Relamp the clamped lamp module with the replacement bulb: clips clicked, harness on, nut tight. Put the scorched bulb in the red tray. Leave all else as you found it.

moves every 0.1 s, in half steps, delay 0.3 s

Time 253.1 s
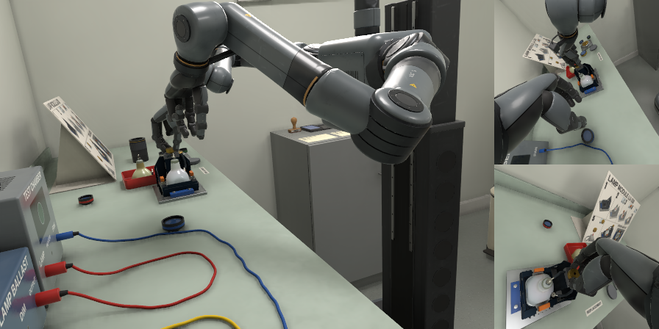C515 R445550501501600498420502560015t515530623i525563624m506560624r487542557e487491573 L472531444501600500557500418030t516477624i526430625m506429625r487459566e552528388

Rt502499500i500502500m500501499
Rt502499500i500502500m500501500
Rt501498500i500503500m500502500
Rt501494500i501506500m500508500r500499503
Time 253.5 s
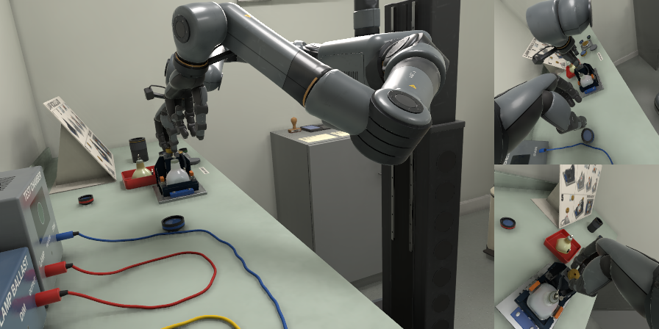C515 R445550501500600499444501583018t514528623i525564625m506562625r487542557e487487566 L472532444501600500557500418030t516477624i526430625m506429625r487459566e552528388

Rt501494500m500508500r500499505
Rt501497500i500503500r500499505
Rr500499506
Rr500499505
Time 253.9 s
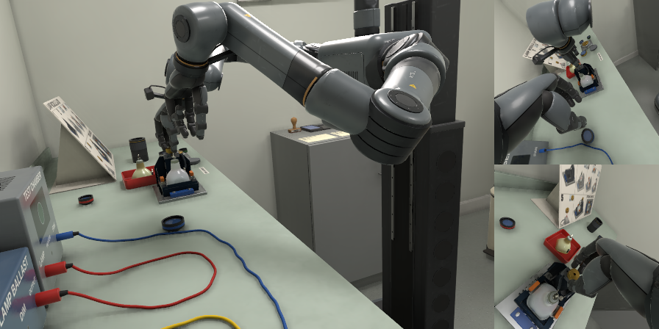C515 R445550501500600500444500583028t516524623i526569625m506567624r487541558e487487566 L472532444501600500557500418030t516477624i526430625m506429625r487459566e552528388

Rr500500504
hold
hold
R500500500500452500500r500500501e510492537
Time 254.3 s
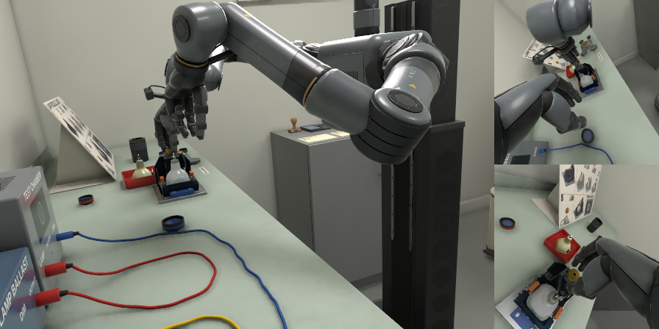C515 R445550501500600500444500583032t517522623i526571625m506571625r487540564e487487566 L472532444501600500557500418030t516477624i526430625m506429625r487459566e552528388

R498500500500404500500
R501498502498384500500e533494596
R503500505498382500500
R501500502500382500500
